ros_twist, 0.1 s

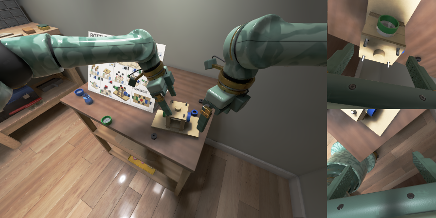R 454 -138 925, 1 1 -100, 63 -78 0, 108. L 549 -7 892, -9 -42 -90, 99 -15 -3, 96. Base. Head 3 48. Camera 215 4 1220, 67 3 -74, 5 -100 0

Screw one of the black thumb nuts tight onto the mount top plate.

right_twist: {linear: {x: 0.000, y: 0.000, z: 0.000}, angular: {x: 0.00, y: 0.00, z: 0.00}}
right_gripper: {position: 0.108}
left_twist: {linear: {x: 0.034, y: 0.173, z: 0.081}, angular: {x: 0.40, y: 0.15, z: 0.62}}
left_gripper: {position: 0.090}
cmd_vel: {linear: {x: 0.000, y: 0.000}, angular: {z: 0.00}}
head: {pan: 0.00, tilt: 0.00}
